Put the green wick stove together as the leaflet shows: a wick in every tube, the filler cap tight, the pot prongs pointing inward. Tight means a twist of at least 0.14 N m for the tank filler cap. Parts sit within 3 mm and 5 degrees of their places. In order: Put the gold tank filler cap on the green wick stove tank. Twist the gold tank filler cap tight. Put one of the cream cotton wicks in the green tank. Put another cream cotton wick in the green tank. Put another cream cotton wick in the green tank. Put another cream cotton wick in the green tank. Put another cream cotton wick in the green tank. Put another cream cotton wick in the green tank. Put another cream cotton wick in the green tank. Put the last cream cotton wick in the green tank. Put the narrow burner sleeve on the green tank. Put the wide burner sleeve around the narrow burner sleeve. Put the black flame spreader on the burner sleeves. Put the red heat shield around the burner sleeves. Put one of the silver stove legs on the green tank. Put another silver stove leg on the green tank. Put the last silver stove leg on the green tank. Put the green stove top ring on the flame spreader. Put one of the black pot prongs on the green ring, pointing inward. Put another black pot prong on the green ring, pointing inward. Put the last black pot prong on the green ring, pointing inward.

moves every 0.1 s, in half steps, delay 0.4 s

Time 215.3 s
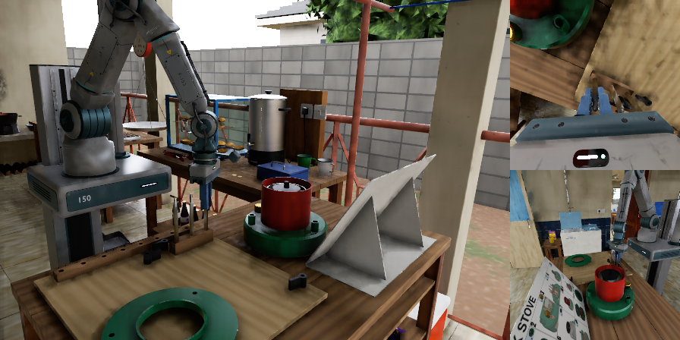C515 R466592486500600500478500403011e422457486

R500450498
R500444500
R500450500
R500464500
R500482500
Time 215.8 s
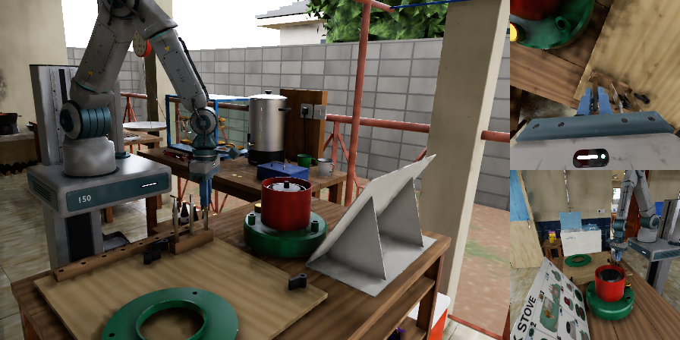C515 R466588486500600500478500403011e419455486

R500494500
hold
hold
R504478501
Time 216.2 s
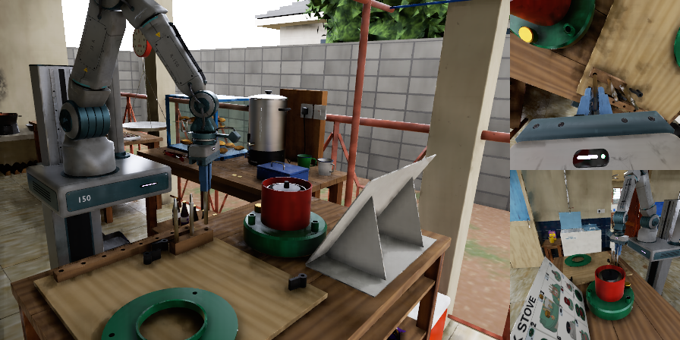C515 R466578486500600500478500403011e412450489

R509454505
R525434516
R541426528
R561432539
R570444546
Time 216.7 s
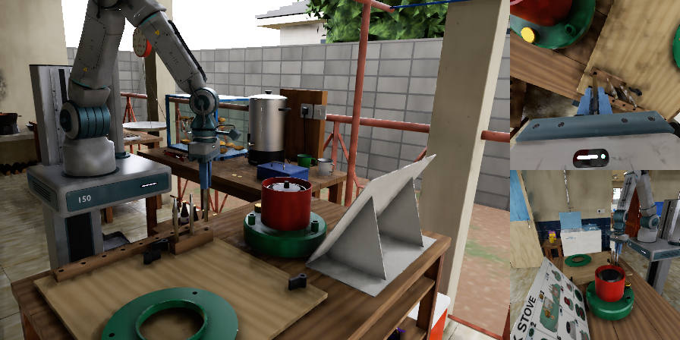C515 R467575486500600500478500403011e410449490

R577454551e534516499
R581460552
R583464550
R583464552
